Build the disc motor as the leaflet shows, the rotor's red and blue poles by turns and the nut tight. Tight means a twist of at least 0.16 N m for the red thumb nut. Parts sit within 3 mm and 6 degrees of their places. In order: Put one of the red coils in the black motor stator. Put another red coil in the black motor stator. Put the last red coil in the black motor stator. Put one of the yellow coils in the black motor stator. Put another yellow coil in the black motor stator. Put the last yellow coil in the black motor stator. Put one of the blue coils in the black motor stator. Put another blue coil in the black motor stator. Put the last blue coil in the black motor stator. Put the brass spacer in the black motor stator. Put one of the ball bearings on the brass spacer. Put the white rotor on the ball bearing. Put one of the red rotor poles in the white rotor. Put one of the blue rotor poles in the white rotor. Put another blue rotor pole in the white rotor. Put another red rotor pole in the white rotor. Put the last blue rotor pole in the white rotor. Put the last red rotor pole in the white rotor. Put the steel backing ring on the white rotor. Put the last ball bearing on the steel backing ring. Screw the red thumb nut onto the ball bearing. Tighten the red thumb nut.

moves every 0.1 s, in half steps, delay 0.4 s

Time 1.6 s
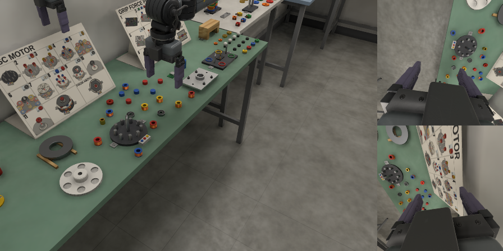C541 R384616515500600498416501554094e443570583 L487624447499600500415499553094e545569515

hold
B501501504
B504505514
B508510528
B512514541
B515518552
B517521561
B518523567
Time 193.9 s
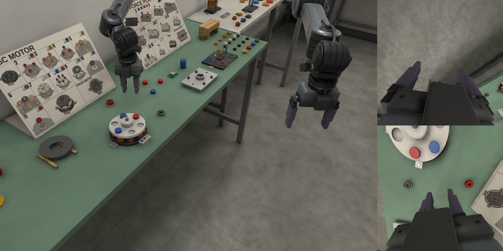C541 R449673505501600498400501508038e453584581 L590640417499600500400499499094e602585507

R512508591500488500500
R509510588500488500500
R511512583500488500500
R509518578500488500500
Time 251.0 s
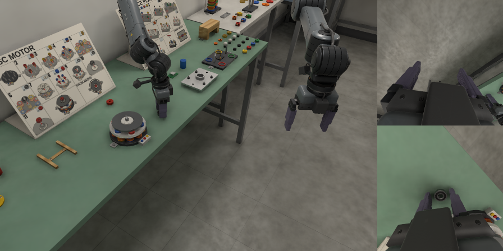C541 R478694494501600502530502405046e440587552 L591642417499600500400499499094e602587507

R500500500500500500494
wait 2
R500484500
R500464502
R500448502
R500434500
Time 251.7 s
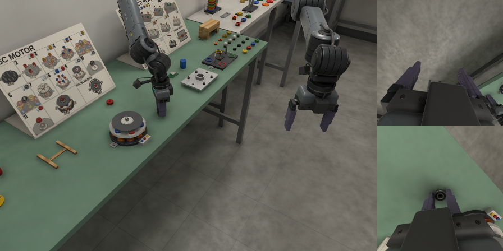C541 R478694494501600502530502405031e440586552 L590643417499600500400499499094e602587507

R502422498
R500416496
R485428479500492500500e501502490
R465446458502484500500
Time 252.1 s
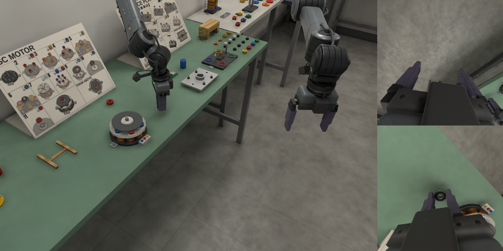C541 R478683494501600501530501405031e437584555 L590643417499600500400499499094e602587507

R450470445502478500500
R442490437500476500500
R438500436500474500500
R438500434500474500500
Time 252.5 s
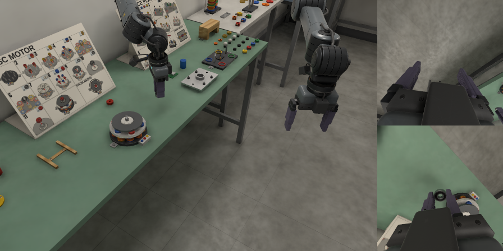C541 R475667490501600501536501407031e436584553 L591643417499600500400499499094e602588507

R440500434500474500500
R444500439500476500500
R451502451500480500500
R462506462498484500500
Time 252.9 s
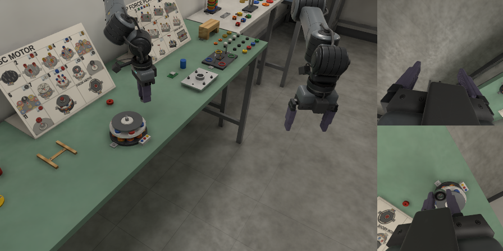C541 R461666476501600502553501415031e432580542 L591643417499600499400499499094e602588507

R479516479498490500500
R492522495
R498514498
hold
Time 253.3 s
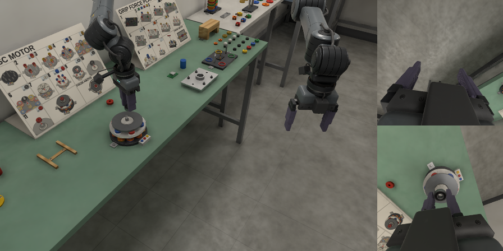C541 R450667464501600502566501425031e430577533 L590642417499600499400499499094e602588507

R500500500
hold
hold
hold
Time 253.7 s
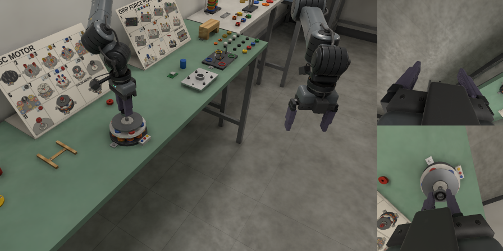C541 R449670463501600502567501426031e431578532 L591643417499600500400499499094e602588507

R502504502
R506510502
R506512502
R502510498
hold
